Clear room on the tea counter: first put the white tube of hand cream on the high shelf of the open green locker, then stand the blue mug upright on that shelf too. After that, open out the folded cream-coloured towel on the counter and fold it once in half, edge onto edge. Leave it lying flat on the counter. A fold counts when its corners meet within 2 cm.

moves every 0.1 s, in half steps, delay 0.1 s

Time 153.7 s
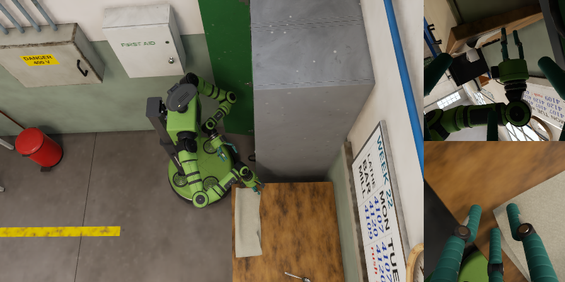C566 R506999397540587471484475404035e427989372 L465999444553532421581508558102e465999547

hold
R503496497
R501488496
R491480495
R474474492499502499500
R456478488
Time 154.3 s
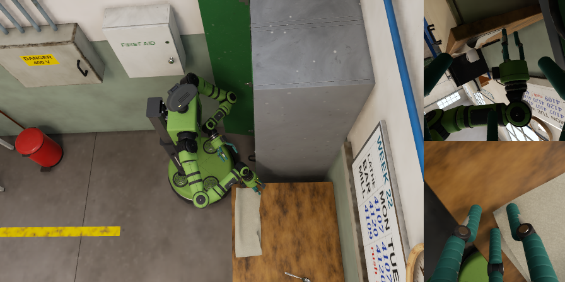C566 R507999396540587471484475404035e427988372 L465999443553532421581508558102e465999547

R444488486
R440498485500500500500
R446504484
R460504490
hold
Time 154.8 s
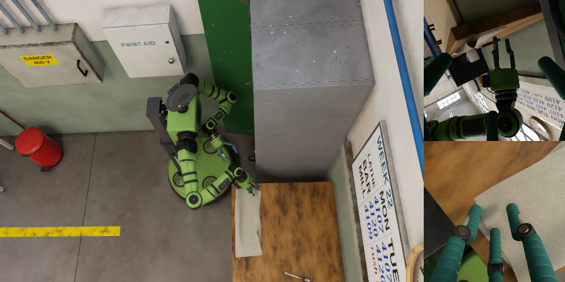C566 R497999394541586470483475405035e418979369 L465999443553532421581508558102e465999547

hold
hold
hold
hold
R499506499
R499512499
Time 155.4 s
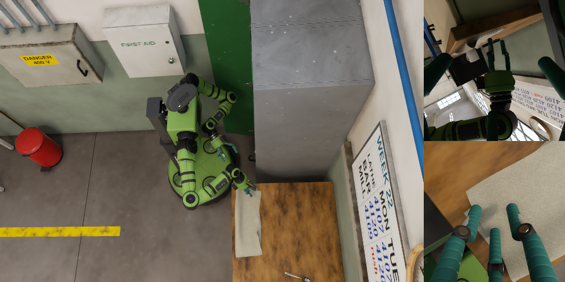C566 R494999393540586470484475405035e415976369 L465999443553532421581508558102e465999547

R499516499
R499514499
R497508500
R497504500
R493502502
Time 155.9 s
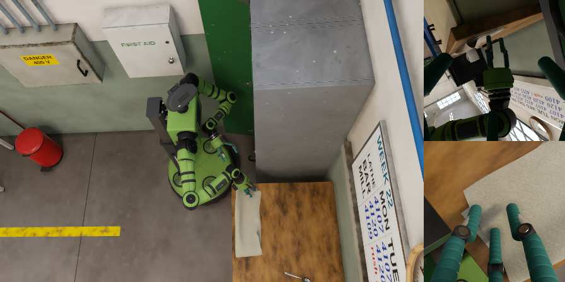C566 R494999393540586470483475405035e415976369 L465999443553532421581508558102e465999547

R487500502
R484500502
R483500503
R483500503
R485500505
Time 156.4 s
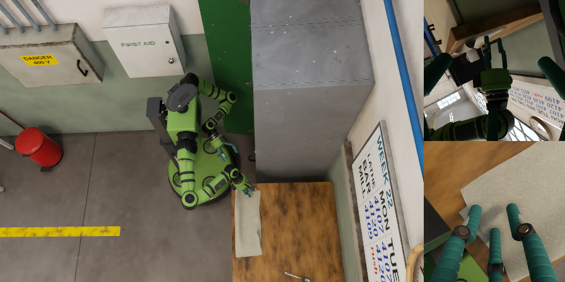C566 R492999393540586470483475405035e414974369 L465999443553532421581508558102e465999547

R489498503
R494496503
R500488500
R504482498
R517478497
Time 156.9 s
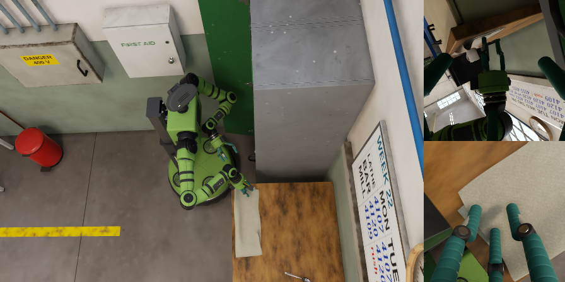C566 R490999394540586470483475405035e412973369 L465999444553532421581508558102e465999547

R532478492
R556484487
R573492484
R580500482
R576504484
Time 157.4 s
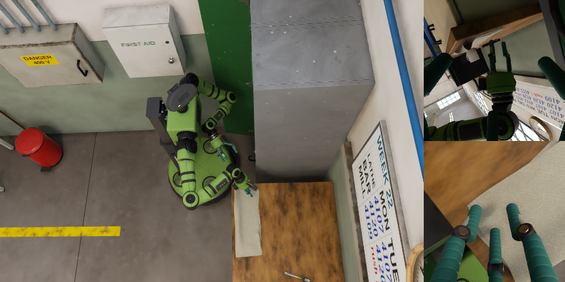C566 R497999392540586470484475405035e417978369 L465999444553532421581508558102e465999547

R558506489500498500500
R538506492
hold
hold
hold
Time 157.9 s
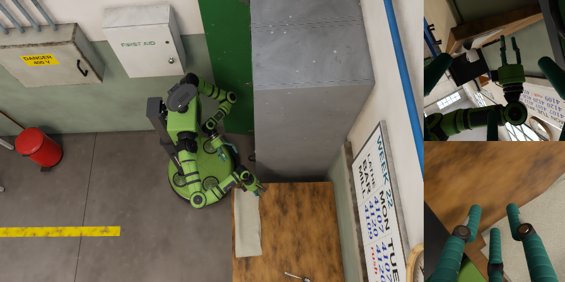C566 R508999390540587471484475404035e424986371 L465999443553532421581508558102e465999547

hold
R501502501
R504504507
R509510511501502499500
R509512511
R506514508
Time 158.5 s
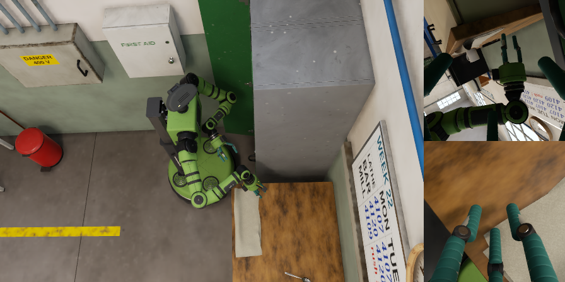C566 R509999391541587471484475404035e425987372 L465999444553532421581508558102e465999547

R502512504
hold
R500506500
R500506500
R499506501
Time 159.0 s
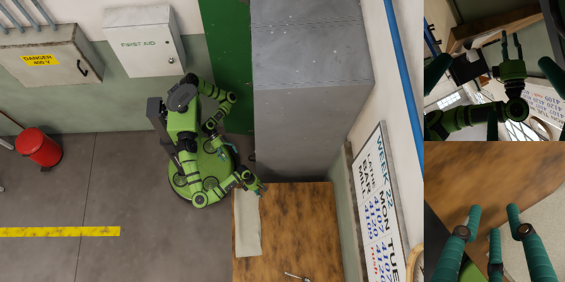C566 R509999392541586471483476404035e426988372 L465999444553532421581508558102e465999547

R496506504
R495504509
R492504512
R490504513
R489504514
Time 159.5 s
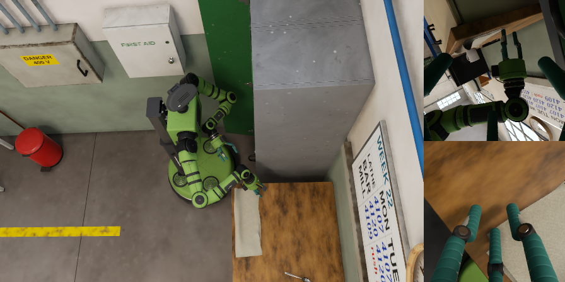C566 R508999393541586471483476404035e426988372 L465999444553532421581508558102e465999547

R489504514
R492504512
R495506509
hold
hold
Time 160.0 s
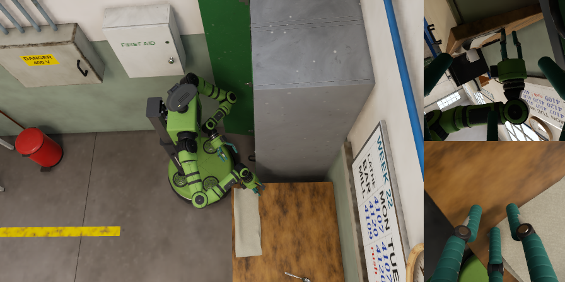C566 R506999395541586470483475405034e426988372 L465999443553532421581508558102e465999547

R500502503
hold
hold
R500490500
R500480500500500500503
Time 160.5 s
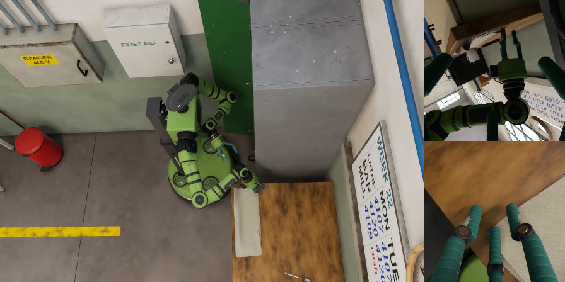C566 R506999395541587471483475405034e426989372 L465999443553532421581508558102e465999547

R496474499500498506500
R489476500500494511504
R477486501502490521500
R469496504505486530506
R459502502505484538500
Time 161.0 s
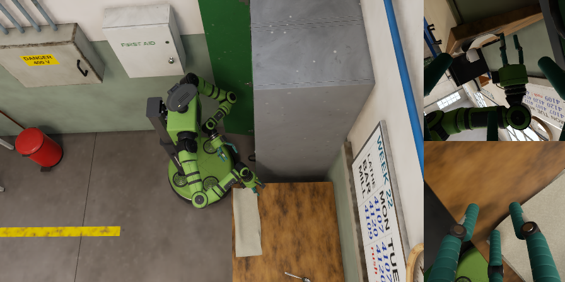C566 R504999395536589472488475404045e426987372 L465999444553532421581508558102e465999547

R455504504505482541505
R452504504505480544500
R451504506505478544504
R451504506505480544500
R453504505507480542500
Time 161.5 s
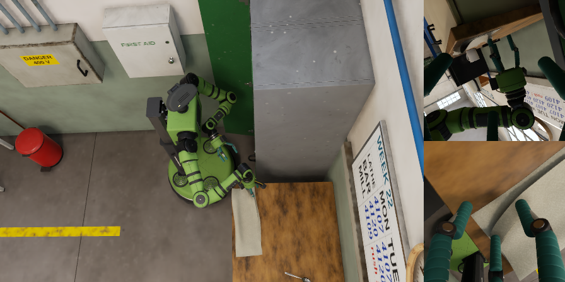C566 R496999396514597479507478403058e428987372 L465999444553532421581508558102e465999547

R462504502505484535500
R470504502504488528500
hold
R492500500500496508503
hold
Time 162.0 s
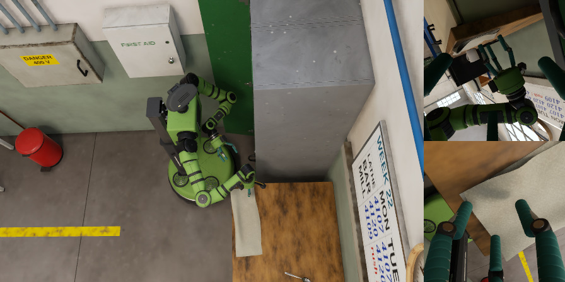C566 R489999396496598482520483403058e431989374 L465999443553532421581508558102e465999547

hold
hold
R500500500
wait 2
R498502493
R498502479
R499506466
R498510459
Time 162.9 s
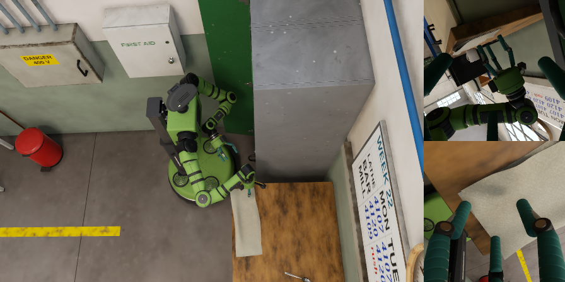C566 R489999396495598482521483404061e431989373 L465999444553532421581508558102e465999547

R498514465
R498516476
R500516489
R500512497
R500510500
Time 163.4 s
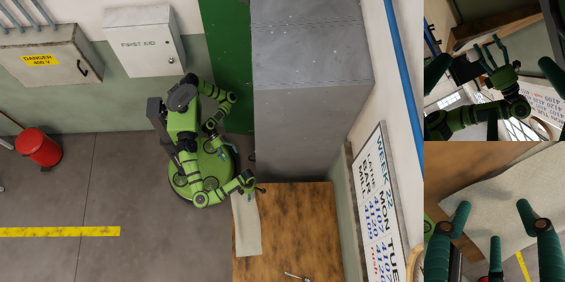C566 R489999390495598482521483404061e428987372 L465999443553532421581508558102e465999547

R500508500
R501508501
R506510500
R511510500
R518508501
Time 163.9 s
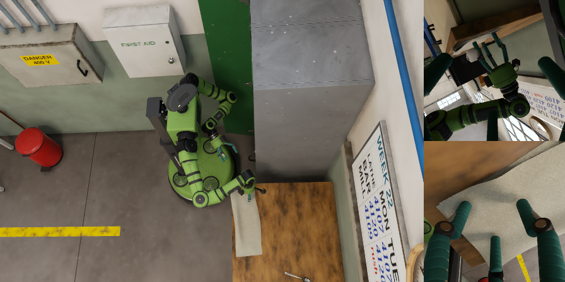C566 R489999390496598482520483404061e428987372 L465999444553532421581508558102e465999547

R524506501
R528504499
R527504501
R524504501
R518504501
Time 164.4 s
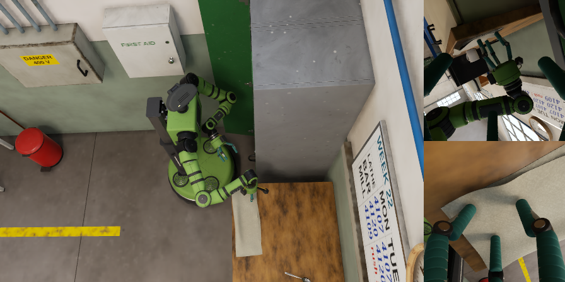C566 R493999390496598482521483404059e432990374 L465999444553532421581508558102e465999547

hold
hold
R503504500
hold
hold
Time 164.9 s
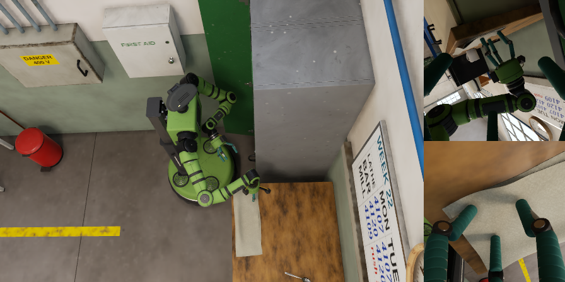C566 R495999390495598482521483404059e434991375 L465999444553532421581508558102e465999547

R500498500
R500494500
R500480500e503482497
R499464499e504472496
R499450499500502500500e507464496
